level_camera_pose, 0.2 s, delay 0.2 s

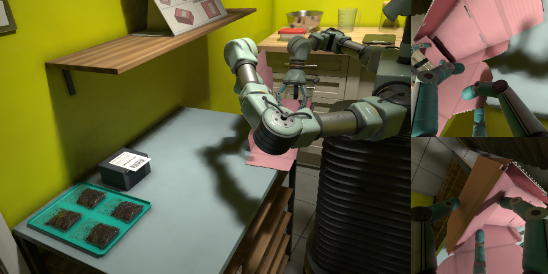R 310 552 1227, -17 92 -36, -39 -40 -83, 76, tips 0 -45 147, 39 23 147, -40 24 147. L 127 445 1014, 20 89 42, -38 46 -80, 49, tips 0 -21 119, 31 -19 146, -34 -20 148. Base. Camera 1413, -4 48 88, 100 8 0
R578638557483592464461460417076t500500500i500500500m500500500 L532611504520589542462546420049t500500500i500500500m500500500 B500500500

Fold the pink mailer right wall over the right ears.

R578639557487595472460469414061t500505500i495496500m508495500 L532611504520589542462546420048t500500498i499500500m500501500
